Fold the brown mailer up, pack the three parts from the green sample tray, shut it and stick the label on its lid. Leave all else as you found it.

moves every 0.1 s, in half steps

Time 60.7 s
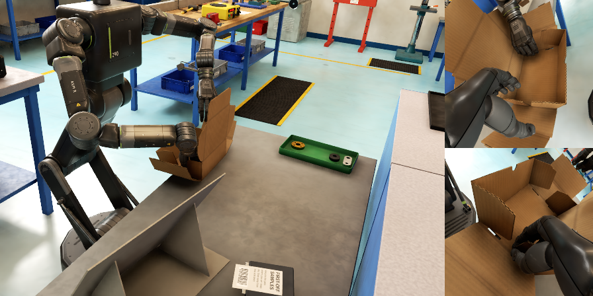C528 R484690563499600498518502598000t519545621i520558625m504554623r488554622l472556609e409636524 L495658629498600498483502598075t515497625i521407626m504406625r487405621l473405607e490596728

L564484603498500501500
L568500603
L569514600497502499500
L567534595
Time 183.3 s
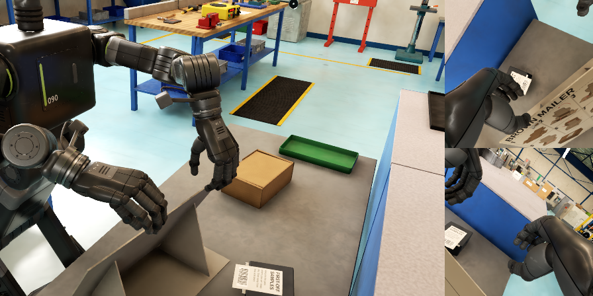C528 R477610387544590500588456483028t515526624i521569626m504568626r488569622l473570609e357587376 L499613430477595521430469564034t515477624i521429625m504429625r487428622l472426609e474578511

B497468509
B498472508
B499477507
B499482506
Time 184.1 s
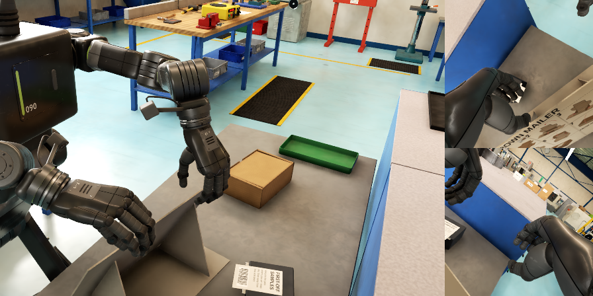C528 R474610376544590501589456486028t515526624i521569626m504568626r488569622l473570609e355587361 L495613419477595520428469562034t515477624i521429625m504429625r487428622l472426609e467578500

hold
hold
hold
hold
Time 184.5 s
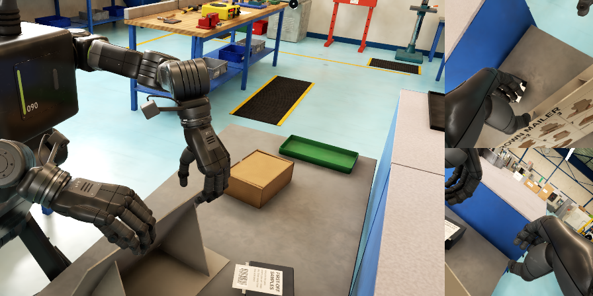C528 R474610376544590501589456486028t515526624i521569626m504568626r488569622l473570609e355587361 L495613420477595520428469562034t515477624i521429625m504429625r487428622l472426609e467578500

hold
hold
hold
hold
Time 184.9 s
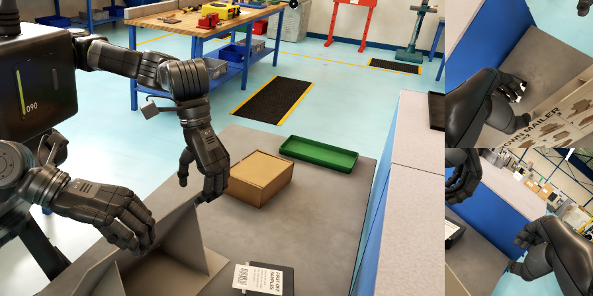C528 R474610376544590501589456486028t515526624i521569626m504568626r488569622l473570609e355587361 L495613420477595520428469562034t515477624i521429625m504429625r487428622l472426609e467578500

hold
L482524510t500497500i500503500m500503500r500504500l500504500e512510515
L468550518t500496500i500504500m500504500r500505500l500505500e523518534
L460570525t500496500i500504500m500504500r500505500l500505500e527520541
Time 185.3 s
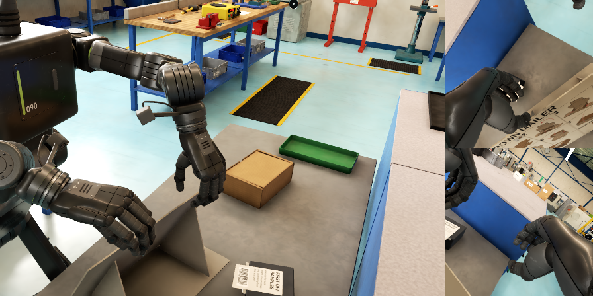C528 R474610376544590501589456486028t515526624i521569626m504568626r488569622l473570609e355587361 L492618421477595520428469562029t515475624i521431625m504431625r487431622l472429609e469580503

L461566522t499500500i500499500m500499500r500503500l500503500e521510535
L467558520t500493498i500503499m500501499r500502500e515504524
L476540515t500499500i500502500m500502500e510494516
L487520511t501494499i500503500m500502500
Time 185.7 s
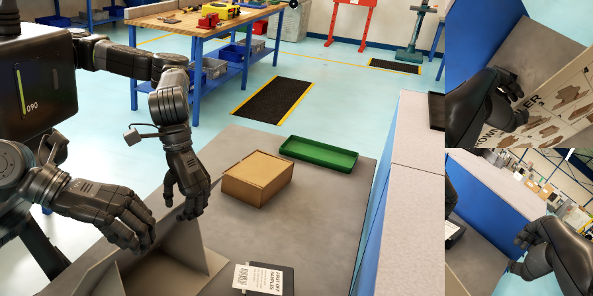C528 R474610376544590501589456486028t515526624i521569626m504568626r488569622l473570609e355587361 L486630424477595520428469562022t515470623i521434625m504433624r487434622l472432609e473580509

Lt501485496i500507498m500504499
L499498503500502500500t500501501i500500501m500501501
L499498503t500499500i500501500m500501500r500504500l500505500
Lt501494498i500505499m500503499r500505500l500506500
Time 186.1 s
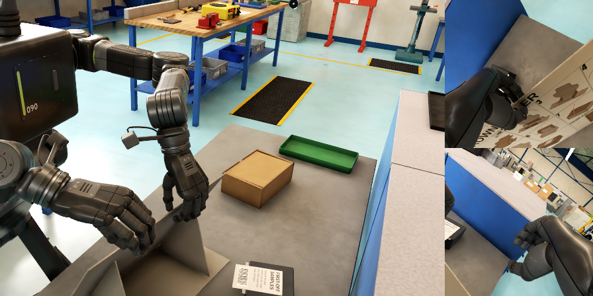C528 R474610376544590501589456486028t515526624i521569626m504568626r488569622l473570609e355587361 L485631425477595521428469562016t515467623i521436625m504435625r487435622l472433609e473580510

Lt500500501i500503500m500504500l500504500
Lt499501502i500502501r500505500l501505500
Lt499509502i500500501m500502501r500505500l500505500
Li500504501m500504501r500505500l500505500
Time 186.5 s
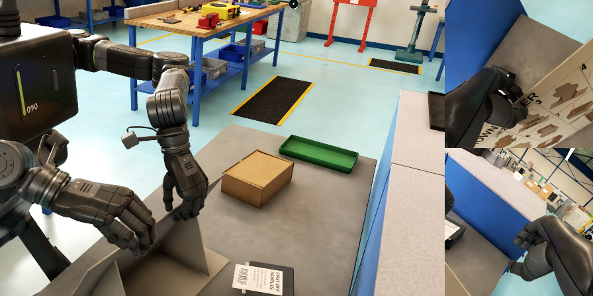C528 R474610376544590501589456486028t515526624i521569626m504568626r488569622l473570609e355587361 L485631425477595521428469562013t515467624i521439625m504439625r487441622l472440609e473580510

Lt500504500i500505500m500504500r500505500l500505500
Li500505500m500505500r500505500l500505500
Li500507500m500506500r500505500l500505500
hold
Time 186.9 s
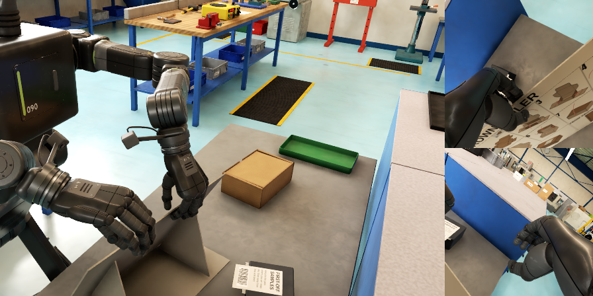C528 R474610376544590501589456486028t515526624i521569626m504568626r488569622l473570609e355587361 L485631425477595521428469562011t515471624i521445626m504444625r487447622l472446609e473580510

Li500505499m500505500
Lt501490498i500507497m500501499r500504500l501503500
Lt502478493i499511495m500503497r500503500
Lt503470488i499515493m500505496
